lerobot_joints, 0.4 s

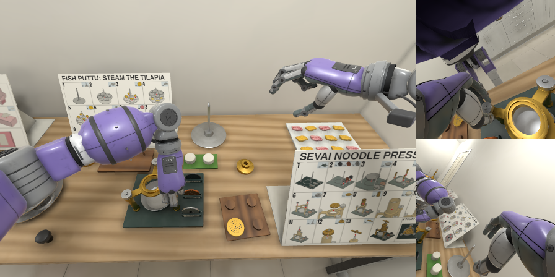R joints 33 59 -10 119 90 -52 -19, 450 -183 362, 32 38 -87, 56 66 50, 60, tips 15 10 124, 24 85 125, 7 85 125, -10 40 66. L joints 65 30 -73 88 94 -103 -113, 337 103 122, 0 0 -100, 99 17 0, 19, tips 15 -29 124, 24 -63 125, 6 -64 125, -10 -43 56. Torso joints 527. Base. Head 0 48. Camera 98 -1 621, 67 0 -74, 0 -100 0
{"right_j1.pos": 32.9, "right_j2.pos": 59.2, "right_j3.pos": -9.9, "right_j4.pos": 119.2, "right_j5.pos": 90.0, "right_j6.pos": -51.6, "right_j7.pos": -18.6, "right_grip.pos": 62, "right_thumb_x.pos": 15.0, "right_thumb_y.pos": 9.7, "right_thumb_z.pos": 124.4, "right_index_x.pos": 23.9, "right_index_y.pos": 84.6, "right_index_z.pos": 125.5, "right_middle_x.pos": 6.5, "right_middle_y.pos": 84.6, "right_middle_z.pos": 125.4, "right_ring_x.pos": -10.0, "right_ring_y.pos": 40.0, "right_ring_z.pos": 66.0, "left_j1.pos": 65.4, "left_j2.pos": 30.1, "left_j3.pos": -72.7, "left_j4.pos": 88.2, "left_j5.pos": 94.0, "left_j6.pos": -103.1, "left_j7.pos": -112.6, "left_grip.pos": 20, "left_thumb_x.pos": 15.1, "left_thumb_y.pos": -29.0, "left_thumb_z.pos": 123.8, "left_index_x.pos": 23.9, "left_index_y.pos": -62.9, "left_index_z.pos": 124.9, "left_middle_x.pos": 6.4, "left_middle_y.pos": -63.8, "left_middle_z.pos": 124.9, "left_ring_x.pos": -10.0, "left_ring_y.pos": -42.9, "left_ring_z.pos": 55.6, "t1.pos": 526.9, "forward.pos": 0.0, "left.pos": 0.0, "turn_left.pos": 0.0, "pan.pos": 0.0, "tilt.pos": 48.0}

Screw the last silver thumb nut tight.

{"right_j1.pos": 32.8, "right_j2.pos": 59.3, "right_j3.pos": -9.8, "right_j4.pos": 119.2, "right_j5.pos": 90.1, "right_j6.pos": -51.5, "right_j7.pos": -18.6, "right_grip.pos": 62, "right_thumb_x.pos": 15.0, "right_thumb_y.pos": 9.7, "right_thumb_z.pos": 124.4, "right_index_x.pos": 23.9, "right_index_y.pos": 84.8, "right_index_z.pos": 125.5, "right_middle_x.pos": 6.6, "right_middle_y.pos": 84.7, "right_middle_z.pos": 125.4, "right_ring_x.pos": -10.0, "right_ring_y.pos": 40.3, "right_ring_z.pos": 65.7, "left_j1.pos": 66.6, "left_j2.pos": 29.8, "left_j3.pos": -74.5, "left_j4.pos": 87.9, "left_j5.pos": 94.7, "left_j6.pos": -103.1, "left_j7.pos": -113.8, "left_grip.pos": 5, "left_thumb_x.pos": 15.5, "left_thumb_y.pos": -43.4, "left_thumb_z.pos": 119.3, "left_index_x.pos": 22.3, "left_index_y.pos": -55.8, "left_index_z.pos": 122.9, "left_middle_x.pos": 5.5, "left_middle_y.pos": -56.7, "left_middle_z.pos": 122.3, "left_ring_x.pos": -10.0, "left_ring_y.pos": -42.6, "left_ring_z.pos": 56.0, "t1.pos": 527.0, "forward.pos": 0.0, "left.pos": -0.1, "turn_left.pos": 0.0, "pan.pos": 0.0, "tilt.pos": 48.0}
